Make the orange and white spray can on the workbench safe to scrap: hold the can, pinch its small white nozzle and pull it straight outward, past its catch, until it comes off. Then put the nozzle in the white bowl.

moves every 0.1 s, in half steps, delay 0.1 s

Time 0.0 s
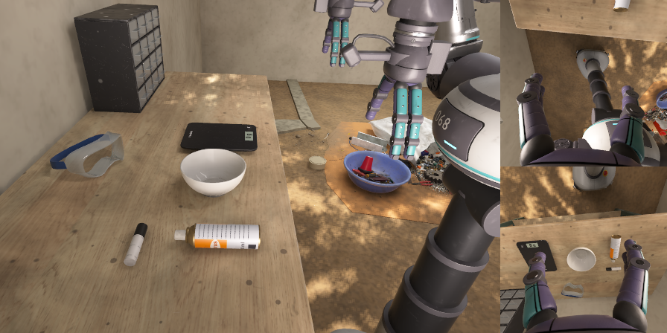C532 R539533398500600500501500400083t500450596i508549597m492549597e589488424 L542539334500600500499500600083t500550596i508451597m492451597e580502293

hold
L484514509501500503500t500497501i500502501m500502501
L459540523503500508500t500489504i500508503m500508503
L441558531504500512500t500497500i500503500m500503500
L431564533505498515500t500488503i500509503m500509503
L431568535505498515500t500504497i500497498m500497498
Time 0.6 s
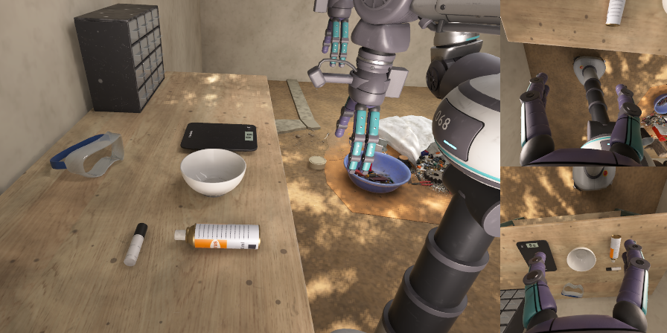C532 R539533398500600500501500400083t500450596i508549597m492549597e589488424 L532549339494600502499498600077t500544598i508456598m492456598e574504297

L432570536505500515500t500502498i500500498m500500498
L432570536507500516500t500503498i500499498m500499498
L432570536507498516500t500497500i500501500m500501500
L435572535505498515500t500483501i500511502m500511502
L436574533505500515500t500498500i500502500m500502500
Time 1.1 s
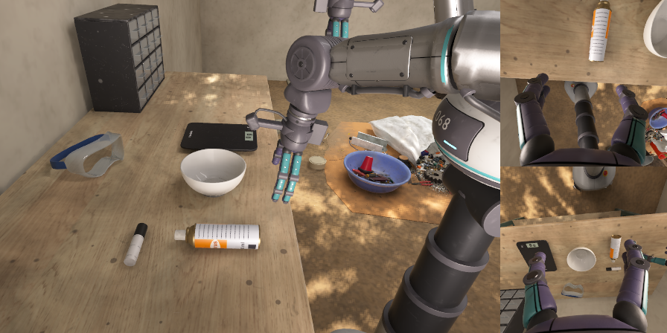C532 R539533398500600500501500400083t500450596i508549597m492549597e589488424 L513568349480598507498492600074t500542597i508457597m492457597e562513307

L438578532505500515500t500496500i500503500m500503500
L443580530505498515500t500485499i500512500m500512500
L454576525506498513500t500503499i500497499m500497499
L467570519506500511500t500493499i500507500m500507500
L480548512503500508500t500512498i500493498m500493498
